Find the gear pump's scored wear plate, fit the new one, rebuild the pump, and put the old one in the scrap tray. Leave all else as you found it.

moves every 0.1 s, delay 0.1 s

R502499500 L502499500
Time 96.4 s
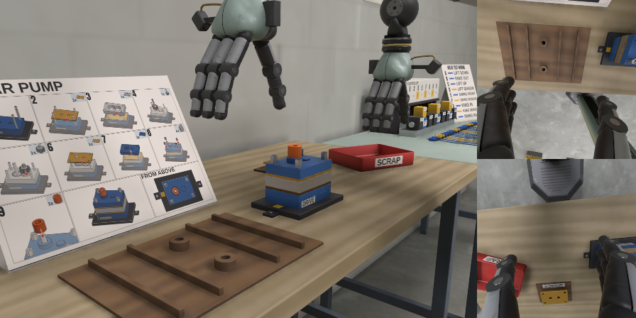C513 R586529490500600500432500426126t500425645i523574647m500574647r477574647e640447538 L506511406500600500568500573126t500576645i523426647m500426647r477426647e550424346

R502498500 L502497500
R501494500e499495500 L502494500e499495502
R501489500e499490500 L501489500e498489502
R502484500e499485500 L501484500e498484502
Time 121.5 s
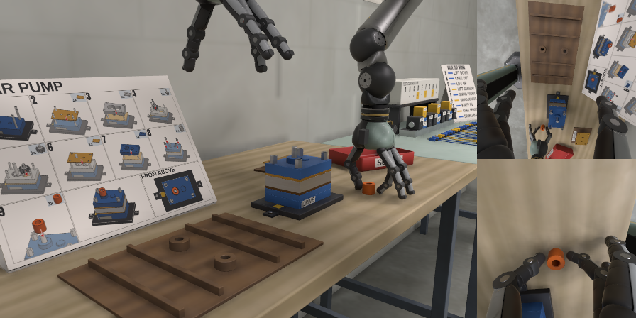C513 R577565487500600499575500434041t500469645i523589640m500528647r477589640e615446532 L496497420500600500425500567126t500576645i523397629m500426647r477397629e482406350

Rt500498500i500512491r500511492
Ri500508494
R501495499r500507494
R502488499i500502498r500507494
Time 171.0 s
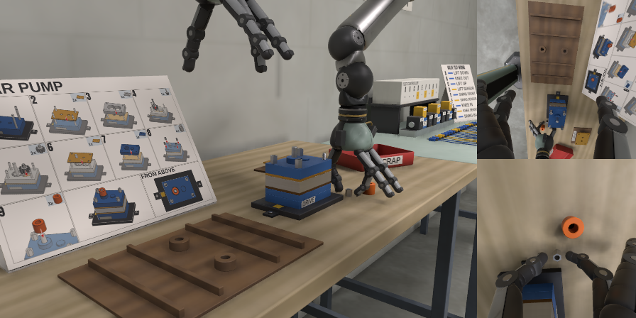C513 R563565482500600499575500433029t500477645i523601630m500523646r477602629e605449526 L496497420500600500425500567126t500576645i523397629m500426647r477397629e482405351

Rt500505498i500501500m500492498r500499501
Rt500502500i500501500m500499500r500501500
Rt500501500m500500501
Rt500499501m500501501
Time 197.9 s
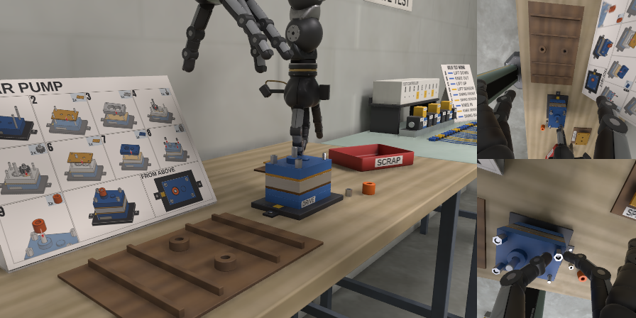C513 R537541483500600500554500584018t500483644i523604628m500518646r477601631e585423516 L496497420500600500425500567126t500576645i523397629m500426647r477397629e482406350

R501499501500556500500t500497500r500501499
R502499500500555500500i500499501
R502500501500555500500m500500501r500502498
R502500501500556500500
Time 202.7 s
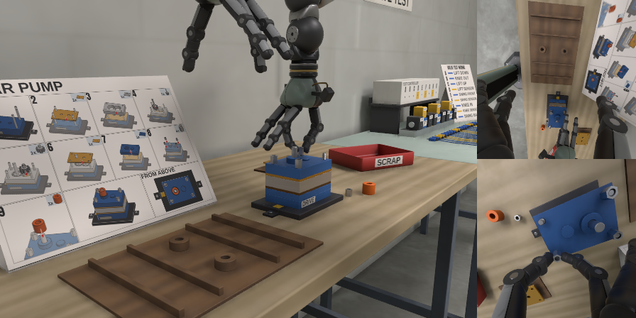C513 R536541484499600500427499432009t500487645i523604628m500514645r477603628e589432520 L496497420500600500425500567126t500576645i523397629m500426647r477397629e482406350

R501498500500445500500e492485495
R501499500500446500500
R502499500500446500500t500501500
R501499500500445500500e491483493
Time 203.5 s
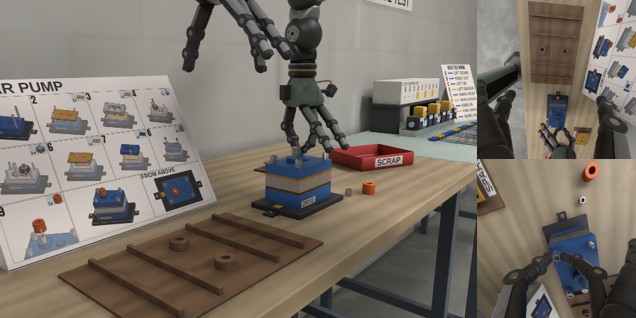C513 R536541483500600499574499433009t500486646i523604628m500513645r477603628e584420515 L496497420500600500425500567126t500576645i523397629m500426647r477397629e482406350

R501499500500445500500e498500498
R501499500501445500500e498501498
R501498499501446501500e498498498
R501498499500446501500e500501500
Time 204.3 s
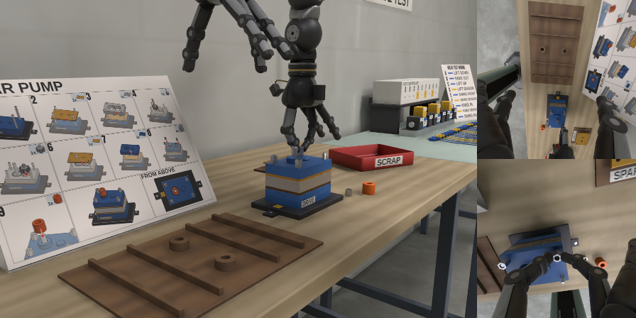C513 R537541483500600500567500574009t500487646i523604628m500513645r477603628e583419515 L496497420500600500425500567126t500576645i523397629m500426647r477397629e482406350

R502499499500448501500e500501500
R501499500500461501500
R501498500500476500500
R501499499500488500500
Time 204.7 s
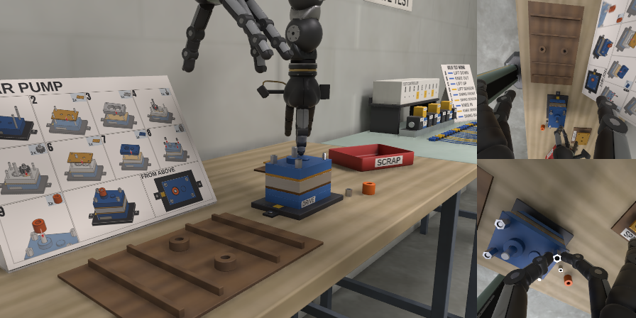C513 R536541484500600500496500600009t500487645i523604628m500513645r477603628e583418514 L496497420500600500425500567126t500576645i523397629m500426647r477397629e482406350

hold
hold
Rt500500499m500494498
Rt500500499m500498499
R501499500500501500500t500499500m500501500
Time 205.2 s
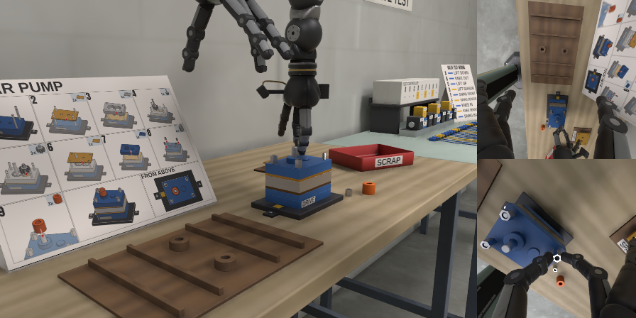C513 R536541484500600500490500600010t500486645i523604628m500514645r477603628e582418514 L496497420500600500425500567126t500576645i523397629m500426647r477397629e482406350

R501498500500502500500
R501499500500506500500m500501500
R501500500500513500500t500499500m500501500
R502499500500530500500t500497500m500503500
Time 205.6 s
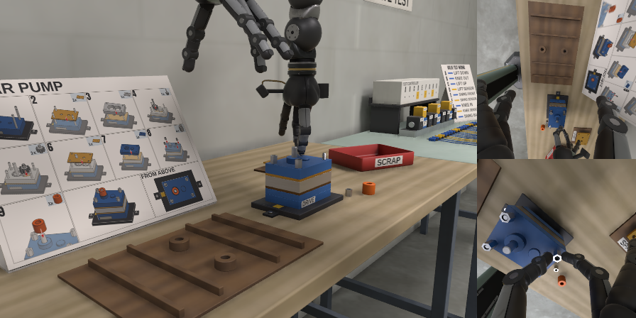C513 R536541483500600500497500600012t500485645i523604628m500515645r477603628e583419514 L496497420500600500425500567126t500576645i523397629m500426647r477397629e482406350

R502499500500547500500t500496500m500504500
R501499500500554500500
R501500500500556500500t500495500i500499501
R501500501500556500500t500497500m500501501
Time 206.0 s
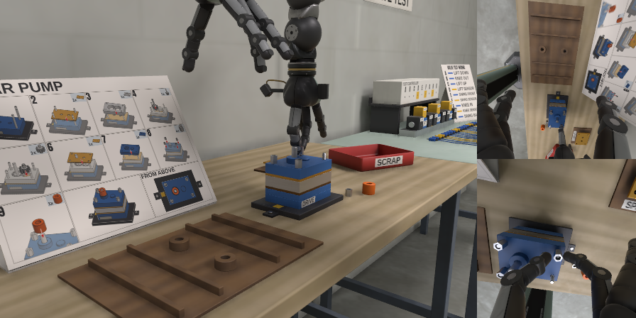C513 R536541483500600500562500579019t500482645i523604628m500519645r477603628e586426517 L496497420500600500425500567126t500576645i523397629m500426647r477397629e482406350

R502499501500556500500m500500501r500499501
R502499500500554500500m500499501
R501500500500554500500
R502500501500555500500
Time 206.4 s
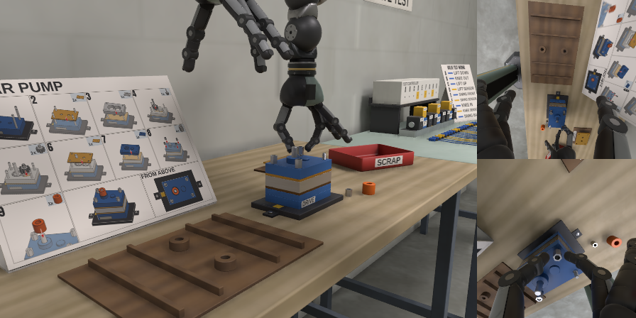C513 R536541483500600499599500516022t500479645i523603629m500520646r477603629e589432519 L496497420500600500425500567126t500576645i523397629m500426647r477397629e482406350

R502499501500555500500e505512502
R502499500500555500500
R502500500500556500500
R502500500500555500500e503511500
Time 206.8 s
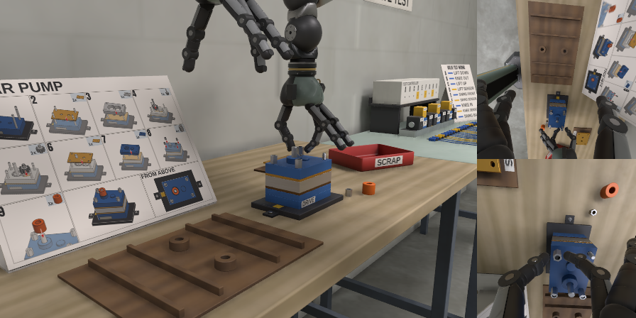C513 R536541483499600499570500428022t500479645i523603629m500519647r477602629e592440521 L496497420500600500425500567126t500576645i523397629m500426647r477397629e482406350

R502499500500555500500e499501499
R502499500500555500500
R502499500500555500500e500500500
R502500500499555500500e500500500
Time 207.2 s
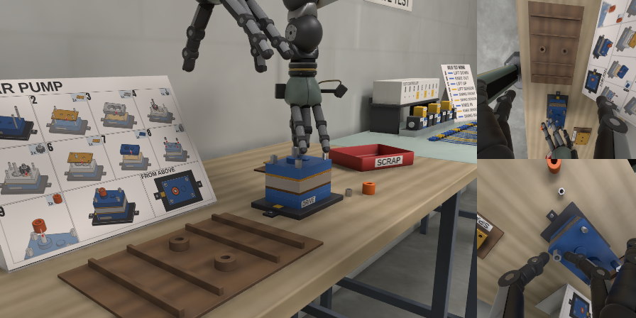C513 R536541483499600500493500400022t500479645i523603629m500519647r477602629e593441521 L496497420500600500425500567126t500576645i523397629m500426647r477397629e482406350

R502499500500555500500e500499500
R503499500500555500500e499501499
R502499499500555500500e498497499
R502499499499554500500e500500500
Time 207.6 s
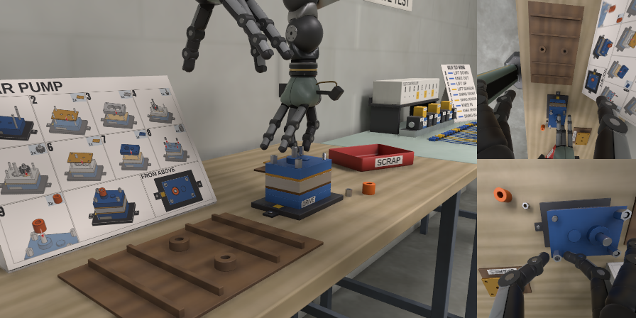C513 R536541484499600500421500439022t500479645i523603629m500519647r477602629e592440521 L496497420500600500425500567126t500576645i523397629m500426647r477397629e482406350

R501499499500555501500e498498499
R502499499500555500500
R501499499500552500500e501507499
R502500500500537500500
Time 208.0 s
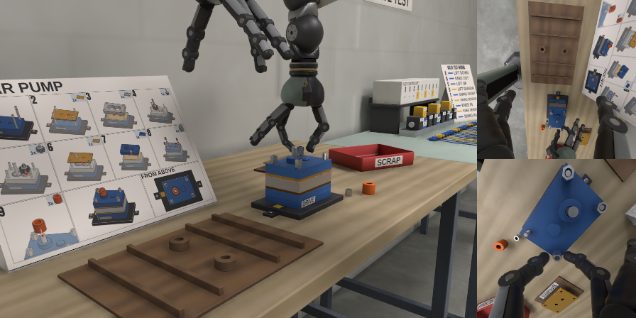C513 R536541484500600500402499518022t500479645i523603629m500519647r477602629e593442521 L496497420500600500425500567126t500576645i523397629m500426647r477397629e482406350

R501499500500521500500
R501500500500509500500
hold
R502499500500500501500
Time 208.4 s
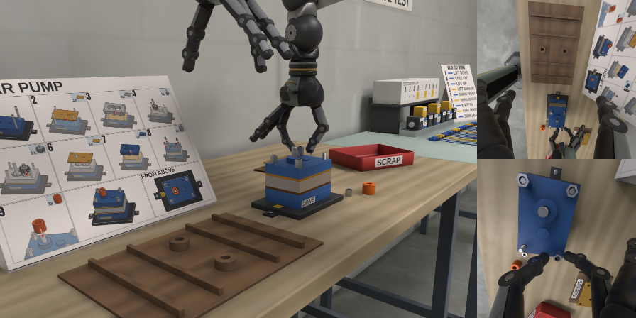C513 R536541484500600501411500545022t500479645i523603629m500519647r477602629e593443520 L496497420500600500425500567126t500576645i523397629m500426647r477397629e482406350

hold
hold
Rt500508500i500501499m500496501r500501499
Rm500490497
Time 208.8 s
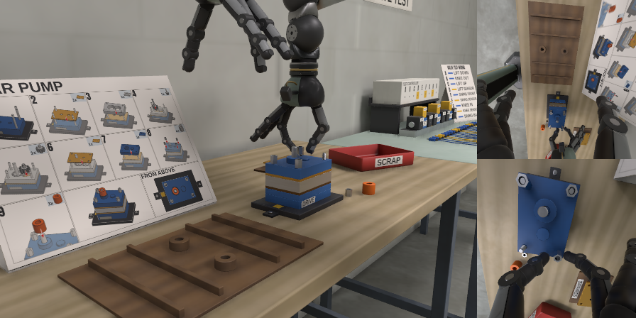C513 R536541484499600501411499545021t500480645i523603629m500519647r477602629e593443521 L496497420500600500425500567126t500576645i523397629m500426647r477397629e482406350

hold
Rt500503499m500490496
Rm500490496
Rt500502498
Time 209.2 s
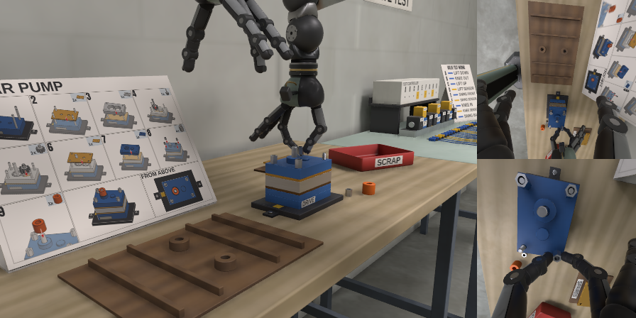C513 R536541484499600501411499545009t500486645i523604628m500513646r477603628e593443521 L496497420500600500425500567126t500576645i523397629m500426647r477397629e482406350

Rt500504498
Rt500505498
Rt500506498
Rt500506499
Rt500506499
hold
R502499500500499500500
R502499500500491500500
R502499500500481499500
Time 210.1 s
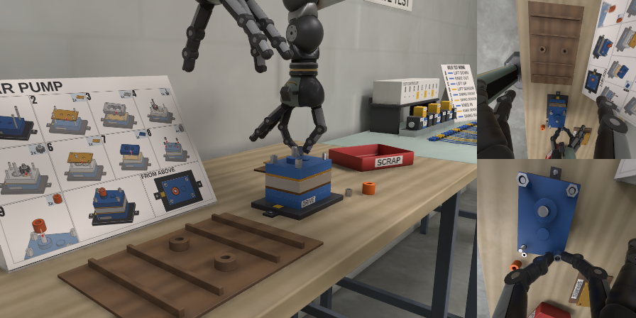C513 R536541484499600501408499540009t500487645i523604628m500514646r477603628e593443521 L496497420500600500425500567126t500576645i523397629m500426647r477397629e482406350

R502499501500467500500
R502498501500454500500e496487500
R502498501500448500500
R502499500500448500500
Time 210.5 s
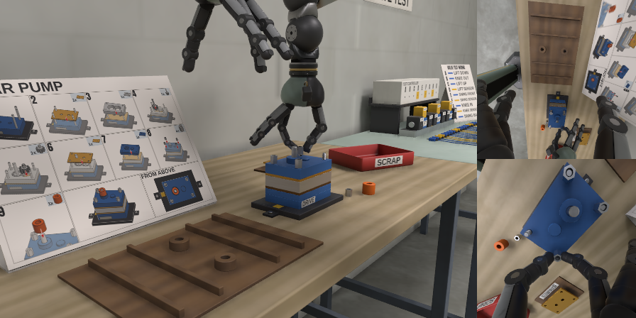C513 R536541484500600500403500478009t500488645i523604628m500514646r477603628e592438521 L496497420500600500425500567126t500576645i523397629m500426647r477397629e482406350

R502498500500447500500e494484498
R502498501500447500500
R501498501500447500500
R501498500500447500500e494484496
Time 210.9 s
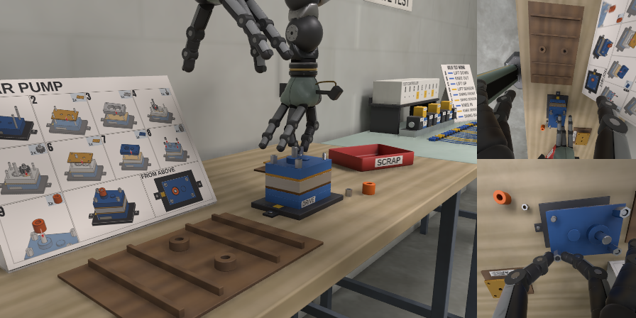C513 R536541484500600500448500414009t500488645i523604628m500514646r477603628e589432520 L496497420500600500425500567126t500576645i523397629m500426647r477397629e482406350

R501498500500446501500
R501499500499447501500
R501499500500448500500
R501498500500447500500e491483493
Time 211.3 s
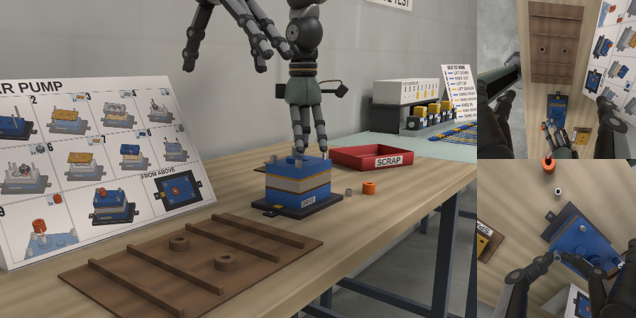C513 R536541483499600499527499404009t500487646i523604628m500514646r477603628e587426518 L496497420500600500425500567126t500576645i523397629m500426647r477397629e482406350

R501498500500447500500
R501499499500447500500t500500499
R501499499500448501500t500499498e496492496
R502499499500447501500t500500497e498497498
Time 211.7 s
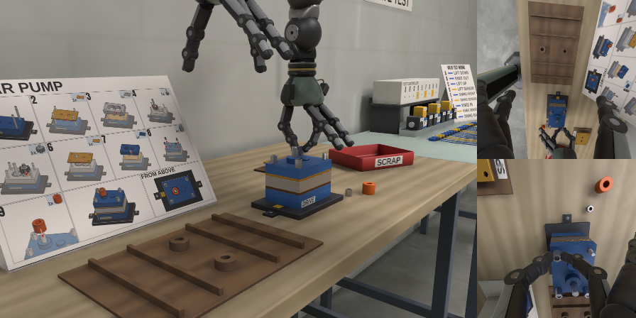C513 R536541483500600499588499453009t500485645i523604628m500513645r477603628e584420515 L496497420500600500425500567126t500576645i523397629m500426647r477397629e482406350

R501498500500447500500t500502497e498500498
R501498499500448500500t500505497e499502499
R500498499500447501500t500508498e499499499
R501498499500447501500e499499499
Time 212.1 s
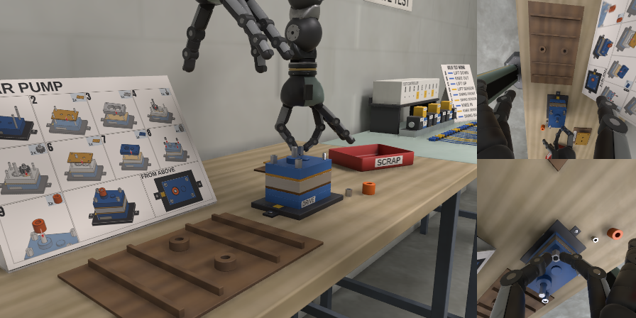C513 R537541483501600499595500531009t500485644i523604628m500512645r477603628e583419515 L496497420500600500425500567126t500576645i523397629m500426647r477397629e482406350

R502498498500446501500e499499499
R502499498500448500500t500502501e499502499
R502499499500447500500e500505500
R502499499500450500500t500503502
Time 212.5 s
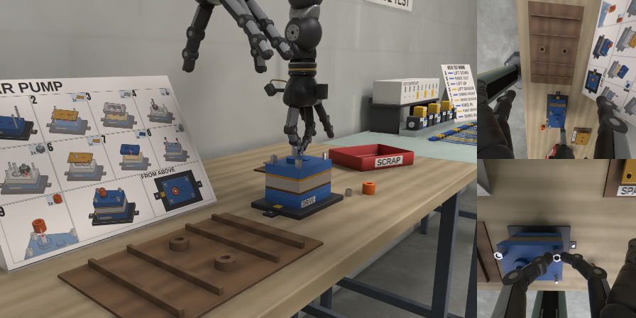C513 R537541483501600500542500591009t500485645i523604628m500513645r477603628e583419515 L496497420500600500425500567126t500576645i523397629m500426647r477397629e482406350

R502500499500462500500t500505501e496497496
R502499499500475500500t500507499
R502496499500488500500t500508497
R502492500
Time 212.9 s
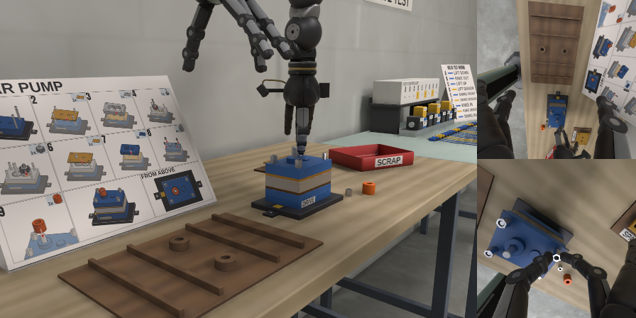C513 R536540483501600500502500600008t500487647i523604628m500513645r477603628e582417514 L496497420500600500425500567126t500576645i523397629m500426647r477397629e482406350

R502490500
R502490501
R502492501
R502495501
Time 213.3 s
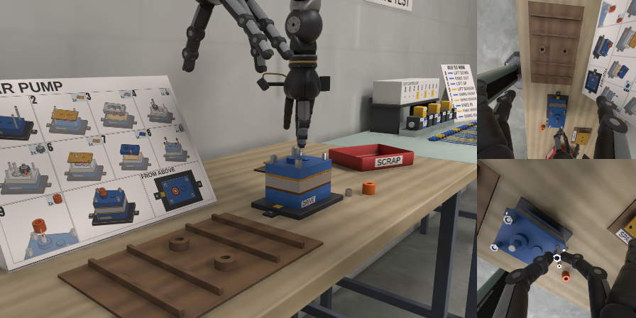C513 R537536483501600500502500600008t500487646i523604628m500513645r477603628e583415514 L496497420500600500425500567126t500576645i523397629m500426647r477397629e482406350

R502496501
R501497500
hold
hold
